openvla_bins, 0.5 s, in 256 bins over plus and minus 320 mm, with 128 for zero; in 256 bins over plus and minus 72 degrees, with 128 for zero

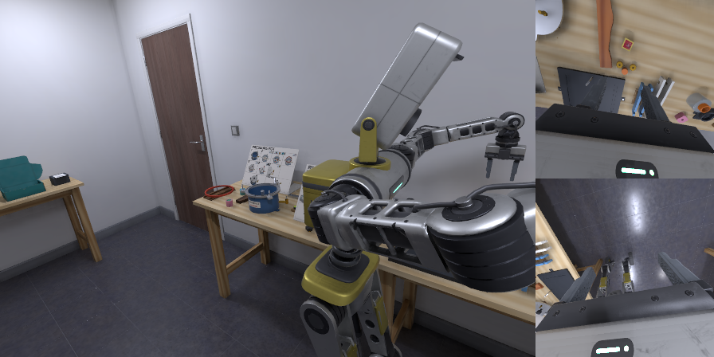R 498 123 317, 9 94 33, -63 31 -71, 110. L 887 -9 1066, 9 94 33, 75 16 -64, 60. Base. Camera 699, -9 -94 -33

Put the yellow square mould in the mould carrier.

128 128 128 128 128 128 255 140 157 147 129 141 133 140 128 128 128
